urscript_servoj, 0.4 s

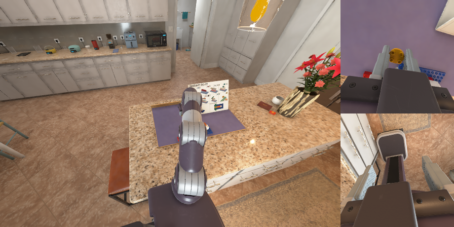R joints -15 1 6 125 0 48 15, 330 -114 1220, 0 0 -100, 0 -100 0, 94. L joints 71 50 20 57 -6 44 28, 230 723 1059, -1 19 -98, 100 7 0, 31. Torso joints 864. Base. Head 76 45. Camera -40 82 1743, 17 69 -71, 97 -24 0
servoj([-0.2633, 0.0121, 0.1097, 2.1849, -0.0009, 0.8363, 0.2638]) # right
rq_move(0) # right
servoj([1.2320, 0.8720, 0.3406, 0.9963, -0.1111, 0.7614, 0.4873]) # left
rq_move(172) # left
set_torso([0.864])
set_base([0.000, 0.000, 0.0000])
set_head([1.3272, 0.7809])

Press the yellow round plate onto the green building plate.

servoj([-0.2645, 0.0117, 0.1094, 2.1848, 0.0004, 0.8363, 0.2642]) # right
servoj([1.0674, 0.5946, 0.5031, 1.2974, -0.1542, 0.5985, 0.6322]) # left
rq_move(201) # left
set_base([0.000, 0.000, 0.0001])
